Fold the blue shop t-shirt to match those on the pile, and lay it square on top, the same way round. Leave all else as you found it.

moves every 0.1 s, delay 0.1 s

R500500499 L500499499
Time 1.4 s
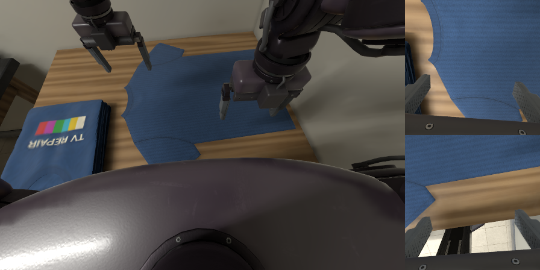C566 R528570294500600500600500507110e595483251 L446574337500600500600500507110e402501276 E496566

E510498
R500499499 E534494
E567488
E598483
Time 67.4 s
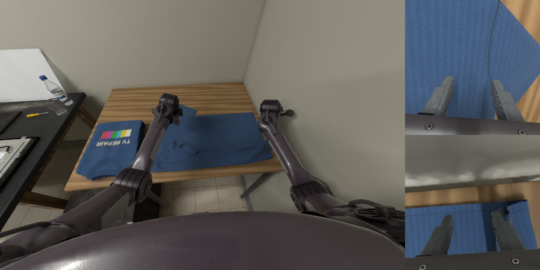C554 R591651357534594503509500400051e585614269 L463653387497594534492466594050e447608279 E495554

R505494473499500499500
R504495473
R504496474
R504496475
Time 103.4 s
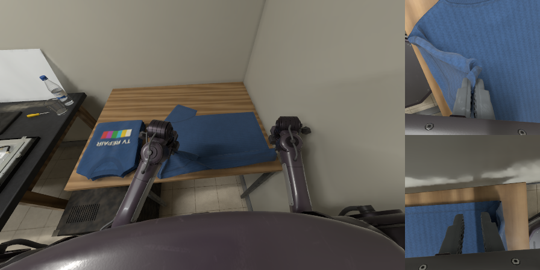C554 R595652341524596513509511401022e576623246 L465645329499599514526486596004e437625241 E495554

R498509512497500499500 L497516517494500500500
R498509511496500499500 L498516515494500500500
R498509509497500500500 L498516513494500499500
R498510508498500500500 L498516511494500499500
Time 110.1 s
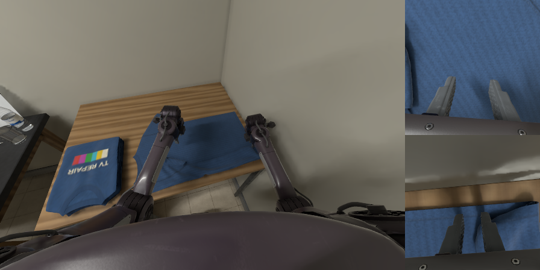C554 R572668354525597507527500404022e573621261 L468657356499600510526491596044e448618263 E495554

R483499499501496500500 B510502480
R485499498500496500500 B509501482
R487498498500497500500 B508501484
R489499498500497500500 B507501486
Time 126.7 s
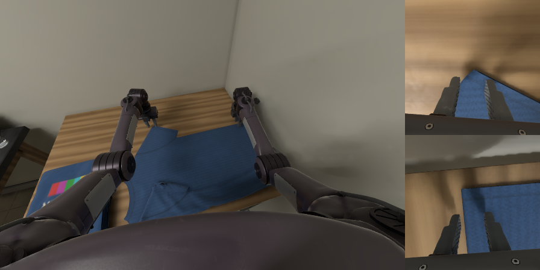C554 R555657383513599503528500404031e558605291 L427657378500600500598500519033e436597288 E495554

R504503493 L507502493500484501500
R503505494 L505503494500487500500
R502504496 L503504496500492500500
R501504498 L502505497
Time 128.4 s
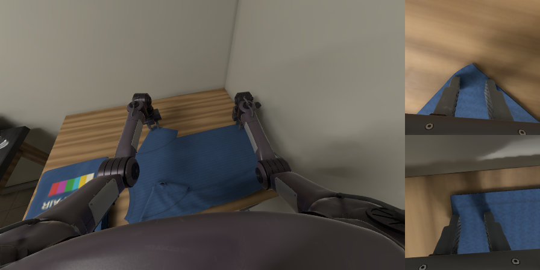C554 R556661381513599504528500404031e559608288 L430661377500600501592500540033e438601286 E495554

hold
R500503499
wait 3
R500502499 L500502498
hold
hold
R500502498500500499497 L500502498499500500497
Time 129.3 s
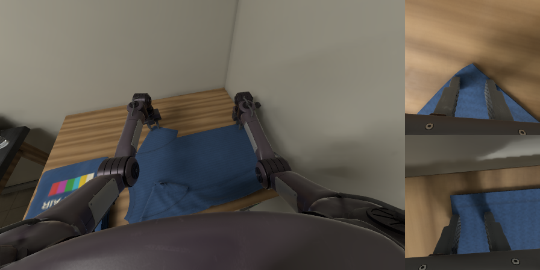C554 R556661382513599504528500404031e559608289 L429661377500600500592500540033e438600286 E495554

R501502497500500499497
R501503496500500500497 L500503498500500500497
R502502494500500500497 L500503498500500500497
R502502493500500500500 L500502498500500501497
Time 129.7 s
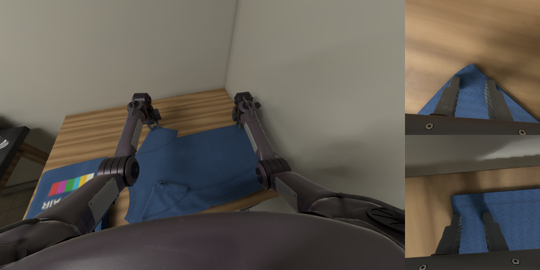C554 R557661381514599504528500404028e559608288 L429661377500600500592500540033e438600286 E495554

R502503494500500500497
R502503494 L500503497499500500497
R501502495500500500497 L499503497499500500497
R501502496
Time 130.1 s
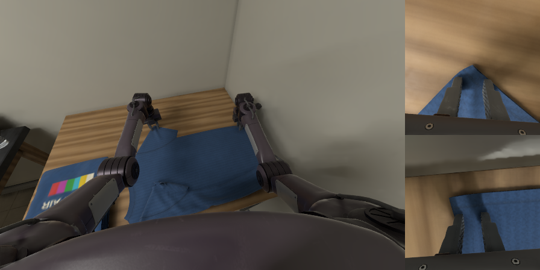C554 R557661379514599504528500404022e560610287 L430661377500600500592500540027e438600286 E495554

R501503497500500500497 L500502498500500500497
hold
R501502498500500500497 L500503498499500500497
hold
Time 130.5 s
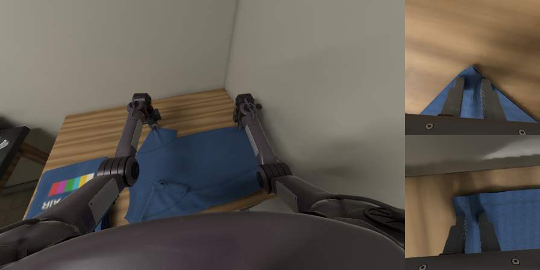C554 R557661379513599504528500404016e560610286 L430661377500600501592500540022e438600286 E495554

R500502499500500500497 L499503497500500501497
hold
R500502499500500500497 L499503497499499500497
hold
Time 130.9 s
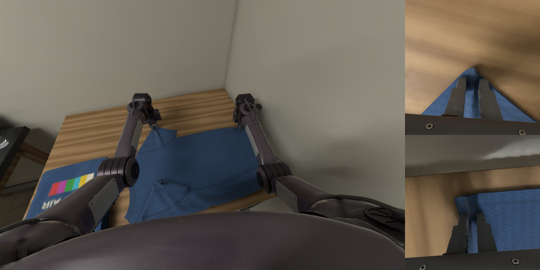C554 R557661378513599504528500404010e560611286 L429661377500600501592500540016e438600286 E495554

R500502499500500499497 L500503498500500500497
hold
R501502499500500500500 L500503497499500500497
hold
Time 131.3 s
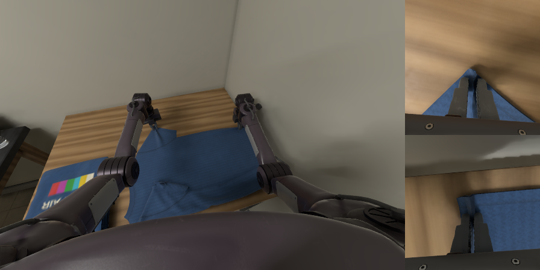C554 R557661378514599504528500404004e560610286 L429661377500600501592500540011e438600286 E495554

L500503498500500500497
R500502499500500500506
hold
R500501499 L500500497500500501500
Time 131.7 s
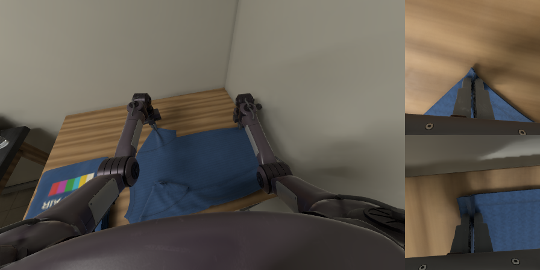C554 R557661379513599504528500404004e560610286 L430661377500600501592499540003e438600286 E495554

R500500499501500500500 L500496497501500501500
R501498498502500500500 L500490497503500501506
R501496497503500501506 L500485496505500502500
R501494497503500501500 L501482494506500502500
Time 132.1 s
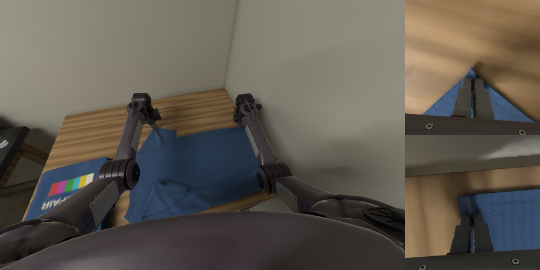C554 R557661378513599505528501404005e560611284 L430659376499600503592500540003e438603283 E495554

R500493497503500501500 L502480493506500502500
R500493498504500501500 L502478492507500502500
R500493498504500501500 L502477491508499502500
R501493497504500501500 L503475489509499503500
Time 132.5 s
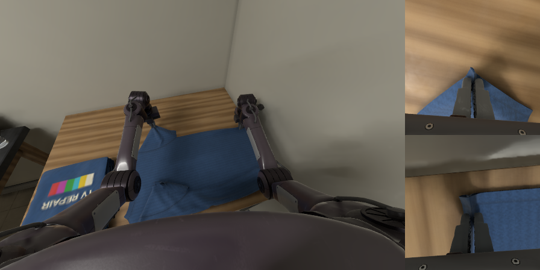C554 R557659377512599509528506404005e561613281 L430652374496599511592499540003e439609277 E495554

R501493497504500501500 L504471485510500503500
R501492497505500501500 L505469481512500503500
R501493496505500501500 L506469478512500504500
R501493496505500502500 L506471476512500504500
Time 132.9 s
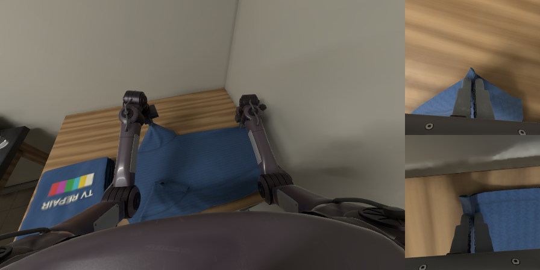C554 R558655377510598517528513405005e561615278 L432638368491595529591496541003e438616266 E495554

R501493496505500502500 L507474475512500504500
R500494496506500501500 L507478474512500503500
R500495496506500501500 L507481474512500503500
R501495496505500501500 L507484474511500503500
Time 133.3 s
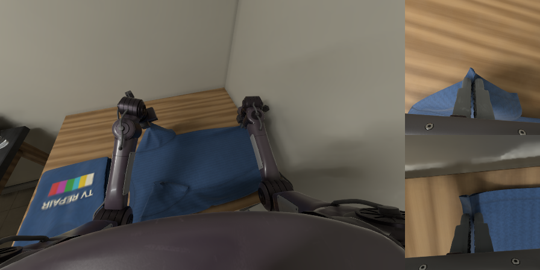C554 R558653375507597525527522406005e561618273 L435627357486588546592494540003e433621252 E495554

R501495496505500501500 L507486474510500503500
R501496496505500502500 L506489475510500503500
R501496496504500502500 L506491476509500503500
R501497496504500501500 L506492478507501502500
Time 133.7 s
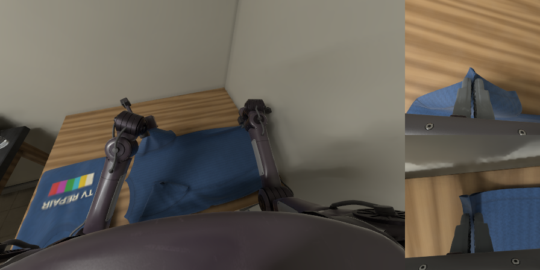C554 R558651374505595532527529408005e560620268 L438621346482578560592492539003e421621239 E495554

R501497497504500500500 L506494480506501502500
L504497485505500501500
hold
R500499499 L501500498
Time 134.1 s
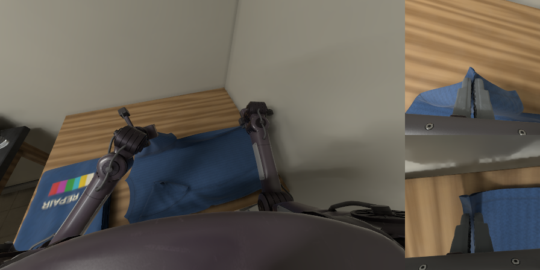C554 R559650373505593536527534410005e560621266 L440618338480571567592491537003e405615232 E495554

hold
hold
hold
hold
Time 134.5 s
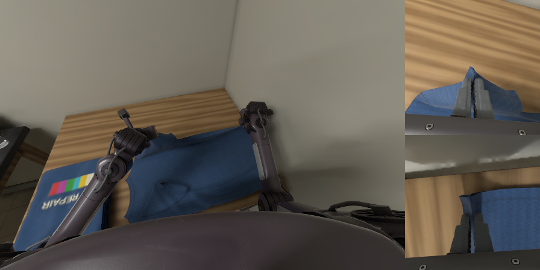C554 R559650373505593536527534410005e560621265 L440618338480571567592491537003e405614231 E495554

L500499499
hold
hold
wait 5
B497499500
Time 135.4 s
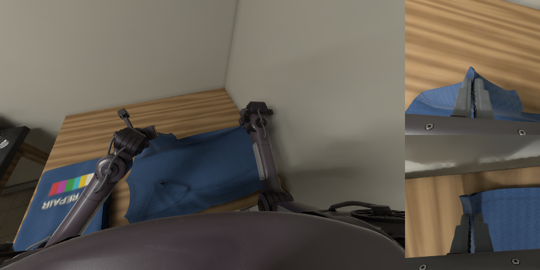C554 R559650373505593536527534410005e560621265 L440618338480571567592491537003e405614231 E495554

B486497500
B472495500
R502497495501500501500 B461493500
B459492500
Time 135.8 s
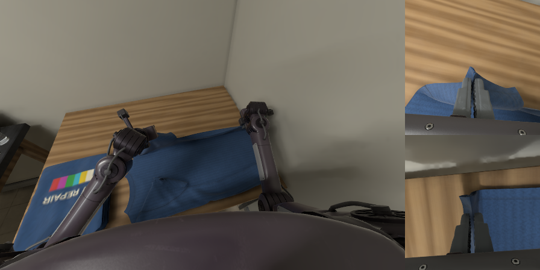C554 R559650372505593536527533410005e560621265 L441618336480572567592491537003e405614231 E495554

B467493500
B482497500
hold
hold
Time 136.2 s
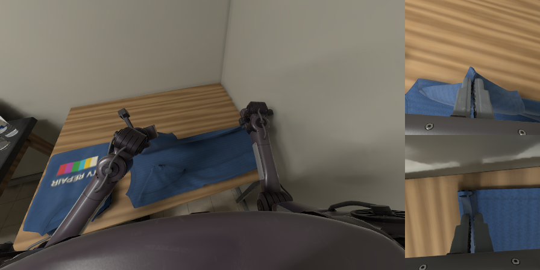C554 R558650375504593537526535410005e558622269 L440618339480571568592491537003e404615235 E495554

hold
hold
hold
hold
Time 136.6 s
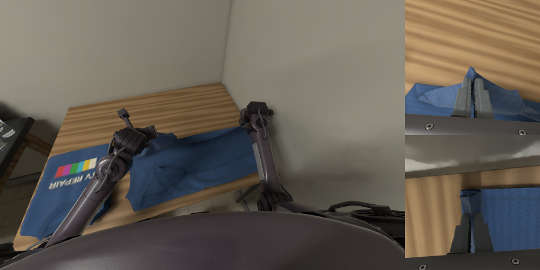C554 R559650373504593536526534410005e559621265 L440618338480571567592491537003e405614231 E495554

hold
hold
hold
hold
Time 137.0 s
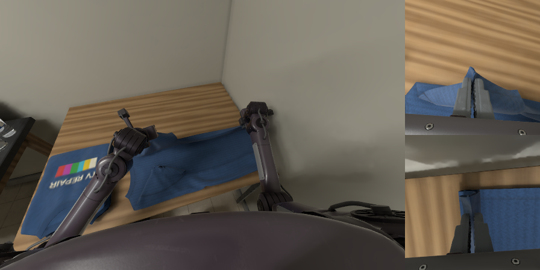C554 R559650373504593536526534410005e559621265 L440618338480571567592491537003e405614231 E495554

R501499498501500500500 L502501492
R501500498502500501500 L504503486
R500500499503500501500 L505505482
R500500499 L505507480
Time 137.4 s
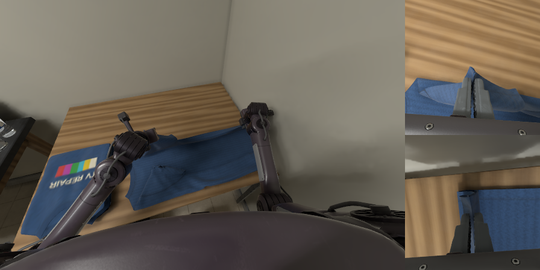C554 R559650373503592538526536410005e559622265 L441619334480571567592491538003e402612230 E495554

R501500499503500500500 L506509479
R501501499504500501500 L507511479501501500500
R501502499504500501500 L507513479
R501502499504500501500 L507515478
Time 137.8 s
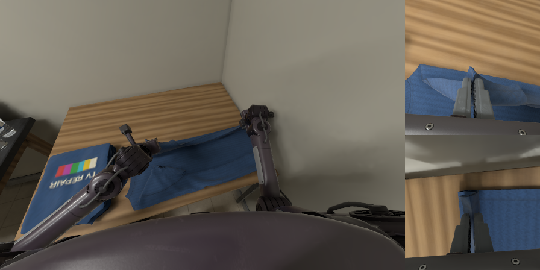C554 R559651373502591542526540412005e558623262 L444624326480570568592491537003e389601229 E495554

R501502498504500501500 L508519478499500499500
R501503498504500501500 L508522478498500499500
R501504498504500501500 L507523479
R501503499503500501500 L506523482498500499500
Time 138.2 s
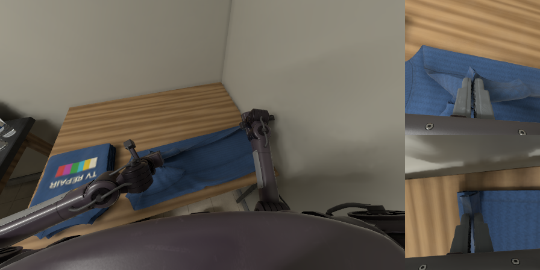C554 R559652373501588547525545415005e556624259 L447632317480571567592491537003e378585237 E495554

R500503499503500501500 L505525484
R500504498503500501500 L506527483498500499500
R501505498503501501500 L503525486498500499500
R501505499503500501500 L503525487497500499500
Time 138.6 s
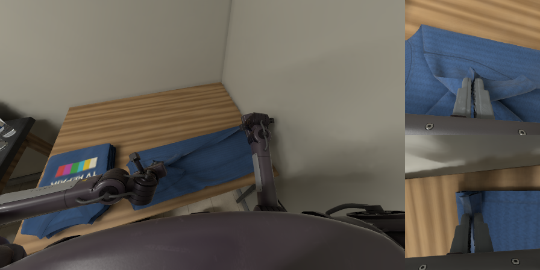C554 R559654372500586551525549416005e554624256 L448641311481572566592490537003e377575252 E495554

R501505499503500501500 L502523489497500500500
R501504499503500501500 L501519492497500500500
R501503498502500501500 L501516494498500499500
R500503499502500501500 L501514495498500499500
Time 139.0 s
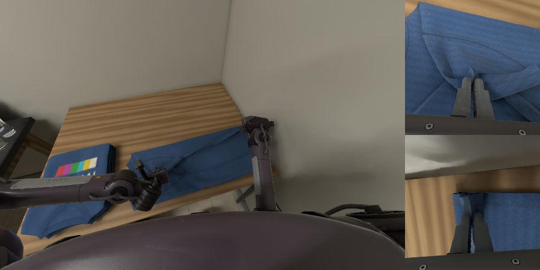C554 R560656372499584554523553419005e551624253 L449652307482575563592491538003e380572262 E495554

R500503499 L500510497
L500505497
hold
hold
